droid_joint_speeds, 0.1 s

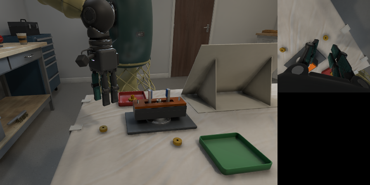R joints 131 60 33 114 -78 -64 -59, 651 -398 128, -1 1 -100, -98 -18 0, 42. Torso joints 592. Base. Camera 1126 -552 334, -80 47 -37, 51 86 -1

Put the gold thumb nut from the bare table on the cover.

[-0.25, 0.04, -0.03, -0.06, -0.20, 0.17, -0.50, 0.63, -0.005, 0.000, 0.000, 0.00]
